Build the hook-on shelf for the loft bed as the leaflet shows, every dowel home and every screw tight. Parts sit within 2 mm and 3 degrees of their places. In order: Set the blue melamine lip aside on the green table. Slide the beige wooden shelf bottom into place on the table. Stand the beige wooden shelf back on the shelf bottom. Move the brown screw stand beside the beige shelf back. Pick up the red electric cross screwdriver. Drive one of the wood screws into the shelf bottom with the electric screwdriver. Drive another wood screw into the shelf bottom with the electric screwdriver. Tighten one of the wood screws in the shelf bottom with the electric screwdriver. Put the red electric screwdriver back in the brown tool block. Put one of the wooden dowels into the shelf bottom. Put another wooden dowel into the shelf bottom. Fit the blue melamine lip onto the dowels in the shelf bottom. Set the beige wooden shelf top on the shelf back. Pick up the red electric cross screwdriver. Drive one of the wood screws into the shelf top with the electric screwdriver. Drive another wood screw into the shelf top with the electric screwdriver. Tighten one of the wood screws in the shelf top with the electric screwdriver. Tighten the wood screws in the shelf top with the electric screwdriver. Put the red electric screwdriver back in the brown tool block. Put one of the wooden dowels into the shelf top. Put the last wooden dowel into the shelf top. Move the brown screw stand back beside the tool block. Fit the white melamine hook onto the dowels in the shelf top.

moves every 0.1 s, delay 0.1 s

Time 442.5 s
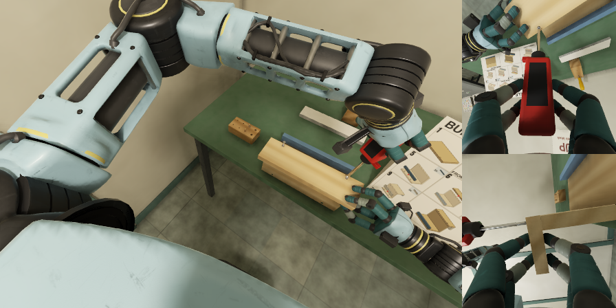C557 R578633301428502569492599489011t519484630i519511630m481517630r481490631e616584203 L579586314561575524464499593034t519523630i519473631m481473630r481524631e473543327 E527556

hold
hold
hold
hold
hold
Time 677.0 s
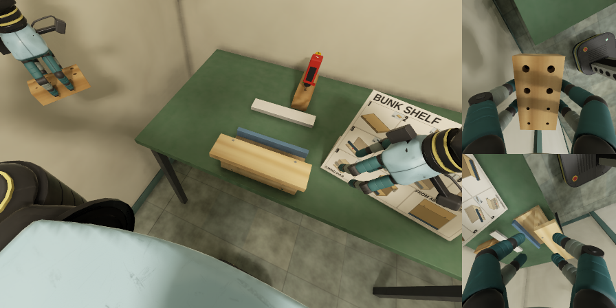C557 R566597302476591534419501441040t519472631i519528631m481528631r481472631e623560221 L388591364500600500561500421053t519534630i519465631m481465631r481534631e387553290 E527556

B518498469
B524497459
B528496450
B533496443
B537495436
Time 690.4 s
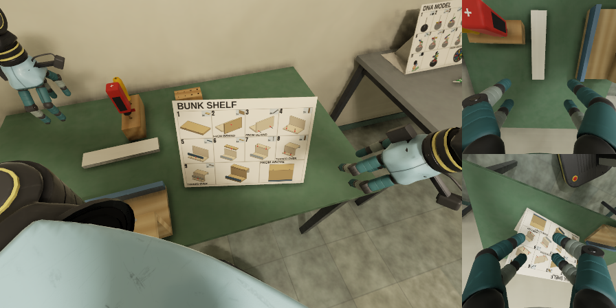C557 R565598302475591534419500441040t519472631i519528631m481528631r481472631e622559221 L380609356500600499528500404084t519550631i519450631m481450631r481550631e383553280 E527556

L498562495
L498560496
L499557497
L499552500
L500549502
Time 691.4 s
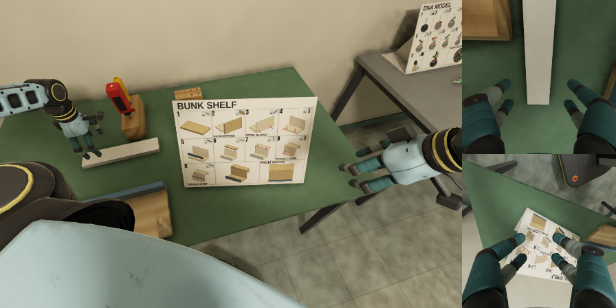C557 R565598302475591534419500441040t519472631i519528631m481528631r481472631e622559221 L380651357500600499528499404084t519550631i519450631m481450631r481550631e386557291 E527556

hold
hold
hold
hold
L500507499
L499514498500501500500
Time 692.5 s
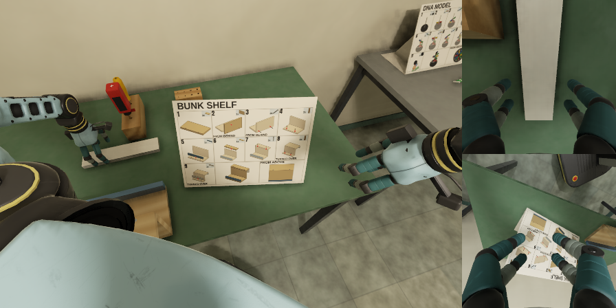C557 R565598302475591534419500441040t519472631i519528631m481528631r481472631e622559221 L380664357500600499527499404084t519550631i519450631m481450631r481550631e391561299 E527556

L500513498
L500507499
hold
hold
hold
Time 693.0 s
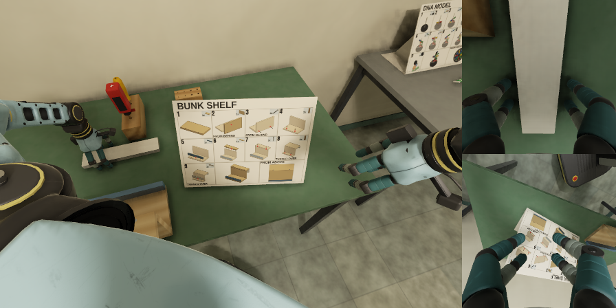C557 R565598302475591534419500441040t519472631i519528631m481528631r481472631e622559221 L380669357500600500527500404084t519550631i519450631m481450631r481550631e392563301 E527556

Lt500494500i500505500m500505500r500495500
hold
Lt500494500i500505500m500505500r500495500
Lt500494500i500505500m500505500r500495500
Lt500494500i500505500m500505500r500495500
Lt500494500i500505500m500505500r500495500
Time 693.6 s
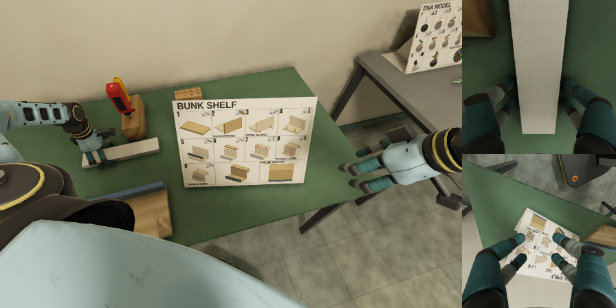C557 R565598302475591534419500441040t519472631i519528631m481528631r481472631e622559221 L380669357500600500527500404069t519542631i519456631m481456631r481544631e392563301 E527556

Lt500494500i500505500m500505500r500495500
Lt500495500i500505500m500505500r500495500
Lt500495500i500505500m500505500r500495500
Lt500501500i500505500m500505500r500495500
Lt500501500i500501500m500501500r500495500
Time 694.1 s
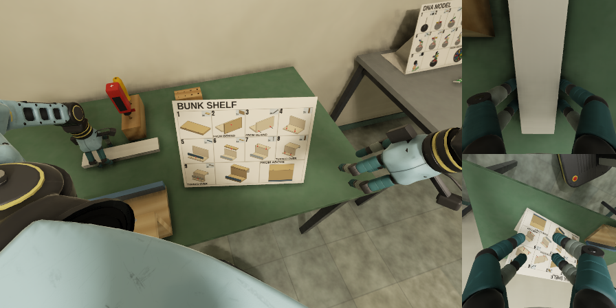C557 R565598302475591534419500441040t519472631i519528631m481528631r481472631e622559221 L380669357500600500527500404058t519535631i519462631m481462631r481537631e392563301 E527556

Li500499500r500499500
Lt500484498i500523496m500523496r500477496
Lt500469491i500545484m500545484r500456483
Lt500459483i500558468m500557468r500444467
Lt500461483
hold
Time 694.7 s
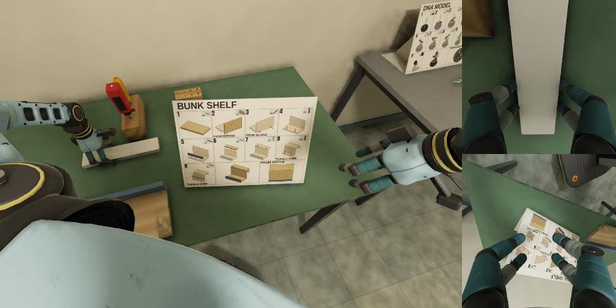C557 R565598302475591534419500441040t519472631i519528631m481528631r481472631e622559221 L380669357501600500527500404052t519533630i519464631m481465631r481533631e393563301 E527556

L501496499r500446468
L500491498t500462484
L500483497
L501474494
L503467491
L504463488e485488471
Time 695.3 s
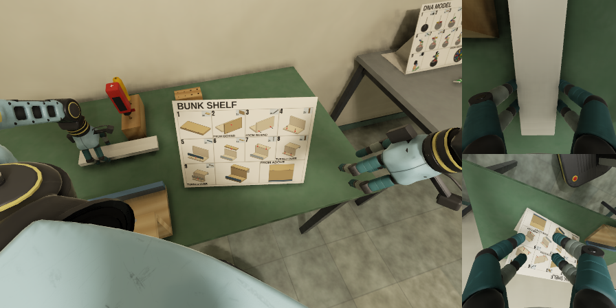C557 R565598301475591534419500441040t519472631i519528631m481528631r481472631e622559220 L380662356500600500527500404052t519533630i519464631m481466631r481533631e389559296 E527556

L504464486
L504468486
L503476489
hold
hold
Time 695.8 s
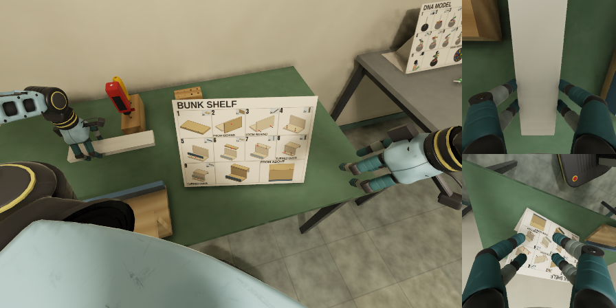C557 R565597302475591534419500441040t519472631i519528631m481528631r481472631e622559221 L382650352500600501527501404052t519533630i519464631m481466631r481533631e385555287 E527556

hold
hold
hold
R497498503500504503500 L504486498502503497500
R493496508501508505500 L508472498504507495500e493497481
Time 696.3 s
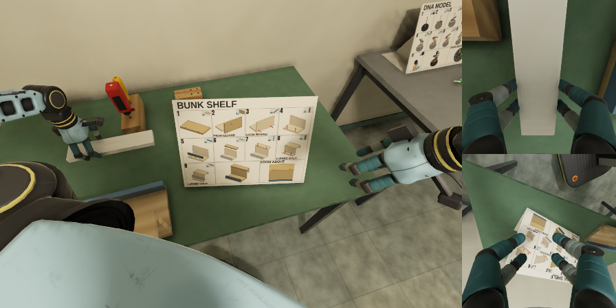C557 R565597302475591534419500441040t519472631i519528631m481528631r481472631e622559221 L382650352500600500527500404052t519533630i519464631m481466631r481533631e385555286 E527556

R490494513501513509500 L513454497507511492500
R490493513501517512500 L517443496509514490500
R491494511501519514500 L520436496511516489500
R493495509501520515500 L523434498512517488500e495500466
R494496507501520515500 L526437499512518489500
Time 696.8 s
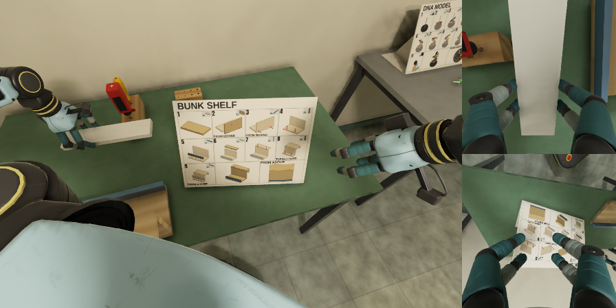C557 R561595307470587540410488459040t519472631i519528631m481528631r481472631e622560224 L388631351512599510510509401052t519533630i519464631m481466631r481533631e382553274 E527556

R495496507501520516500i500501500r500499500 L529440501513518489500
R495497507501519516500 L533443502513518489500
R495498506500519517500 L536444502514517489500
R495498505500518517500 L539448502515517490500
R496498504499518518500 L541451503516517491500
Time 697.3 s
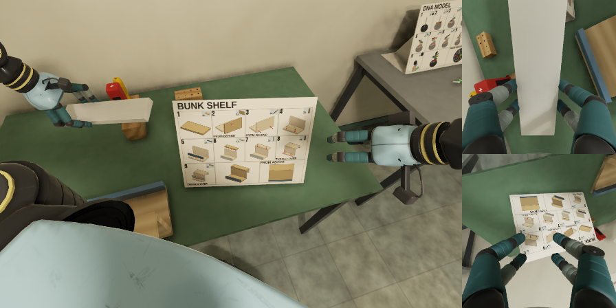C557 R558594311464579550407467486040t519472631i519529631m481528631r481471631e622562222 L401606353531592523488528405052t519533630i519464631m481466631r481533631e381554264 E527556

R496497504499517518500 L544455504517517491500e500510497
R496497504499517519500e501504492 L547458506517516491500
R496497505499516519500 L552462507517515492500e500512503
R497497505498516519500 L556465508518515492500
R497498504498515519500 L560468509519514493500
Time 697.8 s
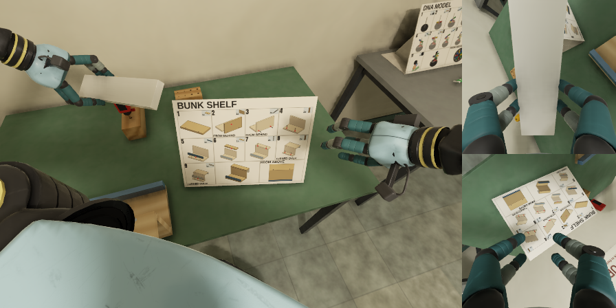C557 R556592314458569559418443509040t519472631i519529631m481528631r481471631e622564219 L420588356547581535472552419052t518533630i519464631m481466631r481533631e381557262 E527556

R498498504497515520500t500499500m500501500 L563471509520514493500
R498498503497515520500 L565475510520513493500
R498498503497514521500 L566478510520513494500
R497498503497514521500 L566482511519512494500
R497499503497513521500 L567484512519511495500
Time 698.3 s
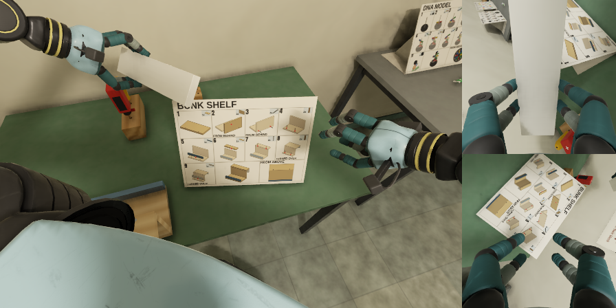C557 R554591317453559565442423527041t519471631i519529631m481529631r481471631e622566217 L446578361560566545463573443052t518533630i519464631m481466631r481533631e381559267 E527556

R497499503497513521500 L568487513519509495500
R497499503497512521500 L570489514519509495500
R497499503496511522500 L571491514519508495500
R497498503496511522500 L571494514518507496500
R497498502496510522500 L570496515518506496500
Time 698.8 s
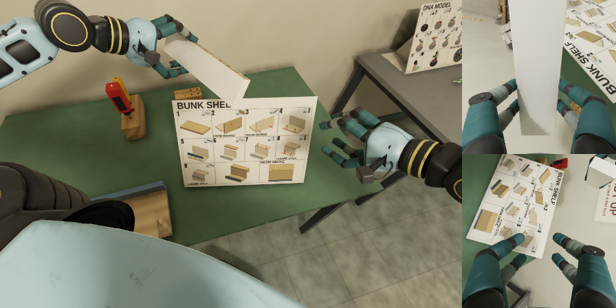C557 R553590319449547572474412540041t519471631i519529631m481529631r481471631e622569214 L475573367570549552461587470052t518533630i519464631m481466631r481533631e383557282 E527556

R497498502496510522500 L570498515518506496500
R497499502496509523500 L569500514518506496500
R497499502495509523500 L566502513517506497500
R497499502495508523500 L558503509515505497500e533500543
R497499502495507523500 L547502506512504498500
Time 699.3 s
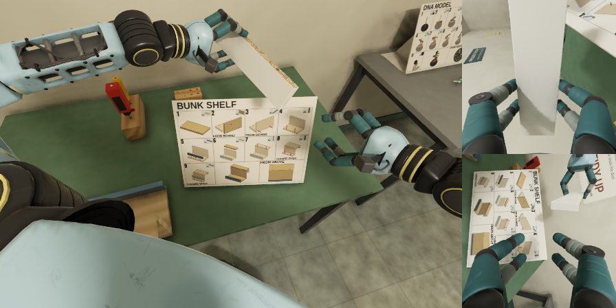C557 R552590321446534577513413548041t519471631i519529631m481529631r481471631e620574212 L506573375576531556464593498052t518533630i519464631m481466631r481533631e396556307 E527556

R496499502495507524500 L530500502
R496499502495506524500
R496498502495506524500 L504500499501500499500
R496498502495505524500
R496499502495504524500
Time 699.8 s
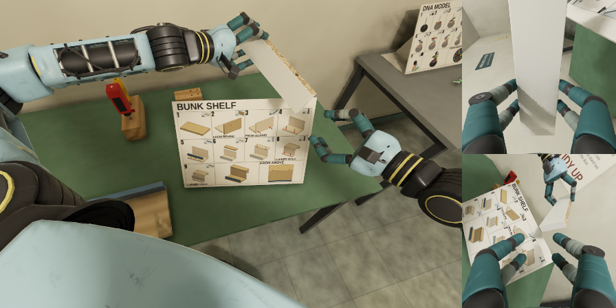C557 R550590322443522579542425551041t519471631i519529631m481529631r481471631e619577211 L513574376578527557465593505052t518533630i519464631m481466631r481533631e401557312 E527556

R497499503495504524500
R498499503494503524500
R497499502494503524500
R497499502494502524500
R496499502494502524500e485534497
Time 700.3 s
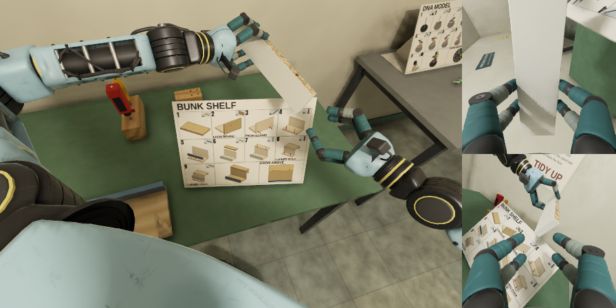C557 R549589324442507581570452554041t519471631i519529631m481529631r481471631e618582211 L513574376578526557465594505052t518533630i519464631m481466631r481533631e401557312 E527556

R496499502494500524500e479544495
R497499502495500524500
R498498503495499524500
R498499503495499524500
R498499502495499525500
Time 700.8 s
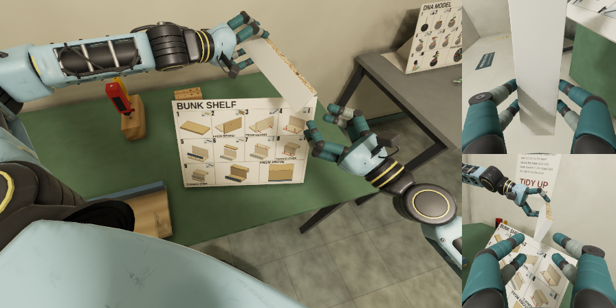C557 R548588326441495581580480557041t519471631i519529631m481529631r481471631e610595210 L513573376578526557465594505052t518533630i519464631m481466631r481533631e401557312 E527556

R497500502495499525500
R497499502495499525500
R497499502495498524500
R497499502495499521500
R498500501496499516500
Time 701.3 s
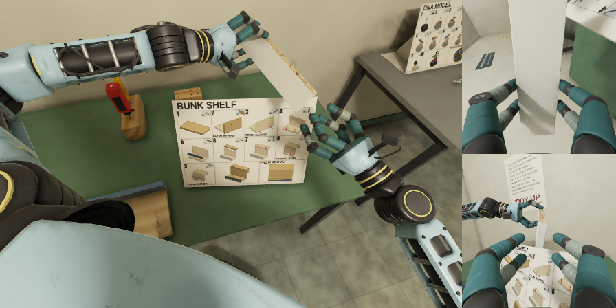C557 R547587327444480580579516559041t519471631i519529631m481529631r481471631e596610209 L513573376578526557465594505052t518533630i519464631m481466631r481533631e401557312 E527556

R499499500498500510500
R500499499499500505500
hold
hold
hold
hold
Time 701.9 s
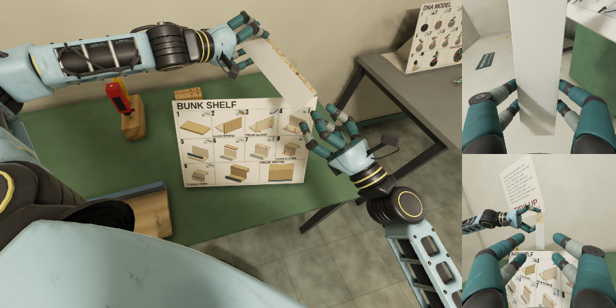C557 R547587328446477581577525559041t519471631i519529631m481529631r481471631e594612209 L513573376578526557465594505052t518533630i519464631m481466631r481533631e401557312 E527556

hold
hold
L499499498
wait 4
R499500499
R497503501498500499500
R493507505495500497500
R490512509491502495500e521483515
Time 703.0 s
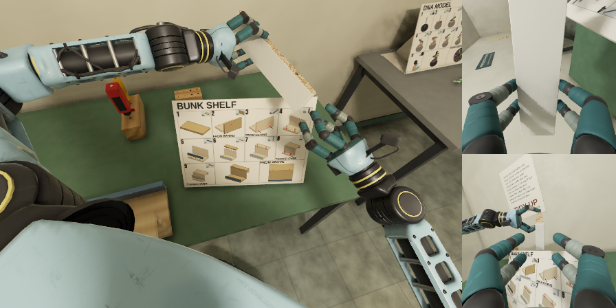C557 R547588328446477581577525558041t519471631i519529631m481529631r481471631e594612209 L513573376578526557465594505052t518533630i519464631m481466631r481533631e401557312 E527556

R492515512490504495500
R497514511492507495500
R504509508496508496500e537459519
R511502501501507498500e538453516
R514494493506503501500e535451511
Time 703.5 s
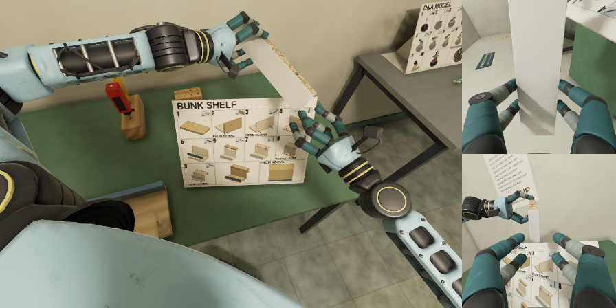C557 R544593333450490586582526550041t519471631i519529631m481529631r481471631e604602215 L513573376578526557465594505052t518533630i519464631m481466631r481533631e401557312 E527556

R514489485509498504500e529454505
R511487479509493505500
R508489477507490505500
R504492480505491504500e512475498
R502495487503493503500
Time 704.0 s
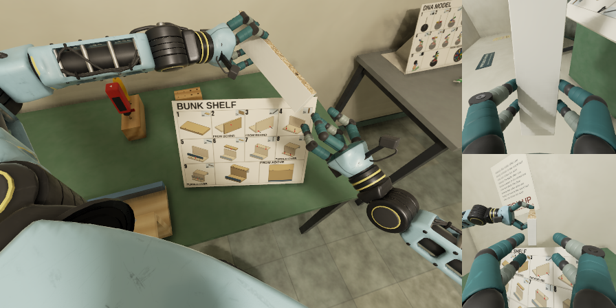C557 R550590328450479584581524554041t519471631i519529631m481529631r481471631e616585217 L513574376578526557465594505052t518533630i519464631m481466631r481533631e401557312 E527556

hold
hold
hold
R499499498
hold
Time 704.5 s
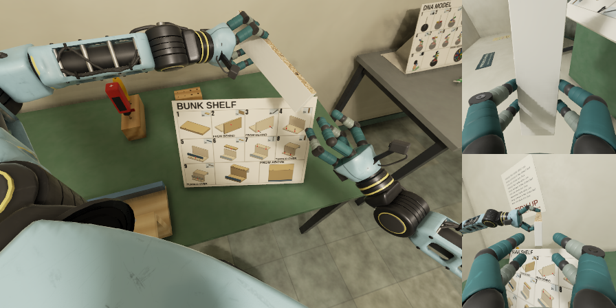C557 R550589325445476580577524560041t519471631i519529631m481529631r481471631e618580217 L513573376578526557465594505052t518533630i519464631m481466631r481533631e401557312 E527556

hold
B498500504
B494500512
B489499523
B484498533
L498497497 B479498543
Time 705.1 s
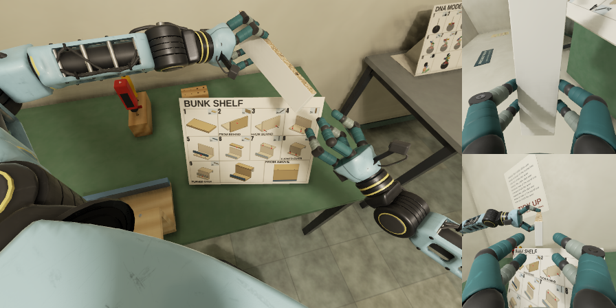C557 R550589324445476580576525560041t519471631i519529631m481529631r481471631e618580215 L513574375578527557465593504052t518533630i519464631m481466631r481533631e401556313 E527556

B475498551
B471497560
B468496567
B465496573
B463495578
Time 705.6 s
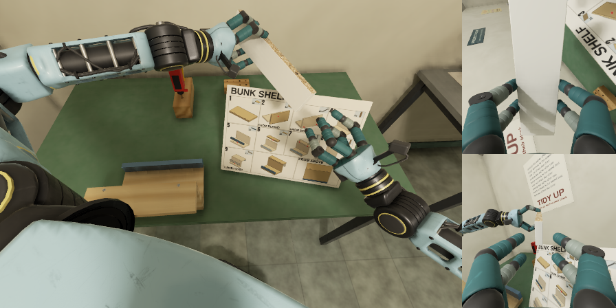C557 R550589324445476580576524560041t519471631i519529631m481529631r481471631e618580215 L513573376578526557465594504052t518533630i519464631m481466631r481533631e404556315 E527556

B461495582
B460495585
B459495586
B458494586
B459494585
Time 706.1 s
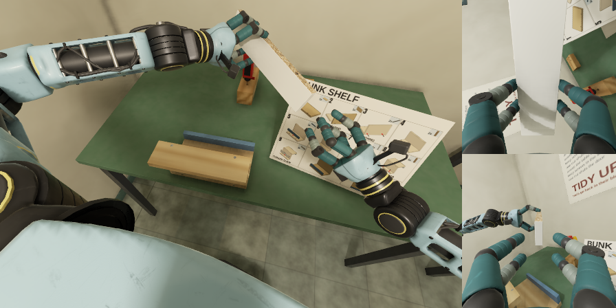C557 R550589324445476580577524560041t519471631i519529631m481529631r481471631e619580215 L513573376578526557465594505052t518533630i519464631m481466631r481533631e405556316 E527556

B460495583
B462495579
Lt500463485 B464496574
R501500499 B468496569
B471497562
